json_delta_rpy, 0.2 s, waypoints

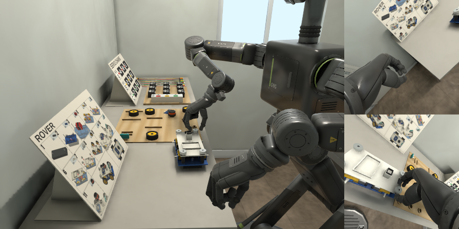R 347 -141 90, -1 -1 -100, 97 -24 0, 30, tips 14 24 125, 24 70 126, 6 70 126, -10 42 60, -22 39 55. L 428 382 152, 0 0 -100, -91 42 0, 5, tips 15 -37 124, 24 -56 125, 6 -57 125, -10 -40 66, -22 -39 60. Base. Camera 641 809 551, -18 -91 -38, -98 20 0

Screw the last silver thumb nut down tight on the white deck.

{"right": {"position": {"x": -1.0, "y": -0.7, "z": 0.5}, "rotation": {"roll": 0.0, "pitch": 0.1, "yaw": 31.5}, "thumb": {"thumb_x": 0.1, "thumb_y": -0.6, "thumb_z": 0.0}, "index": {"index_x": 0.0, "index_y": -0.4, "index_z": 0.3}, "middle": {"middle_x": 0.0, "middle_y": 0.5, "middle_z": 0.0}, "ring": {"ring_x": 0.0, "ring_y": -0.5, "ring_z": 3.8}, "little": {"little_x": 0.5, "little_y": -0.2, "little_z": 1.7}}, "left": {"position": {"x": -0.2, "y": -0.3, "z": 0.0}, "rotation": {"roll": 0.1, "pitch": 0.0, "yaw": 0.0}, "thumb": {"thumb_x": 0.0, "thumb_y": 0.6, "thumb_z": 0.3}, "index": {"index_x": 0.0, "index_y": 0.5, "index_z": -0.4}, "middle": {"middle_x": -0.7, "middle_y": 0.6, "middle_z": 0.3}, "ring": {"ring_x": -0.1, "ring_y": 0.1, "ring_z": 0.4}, "little": {"little_x": 0.2, "little_y": -0.1, "little_z": 0.1}}}
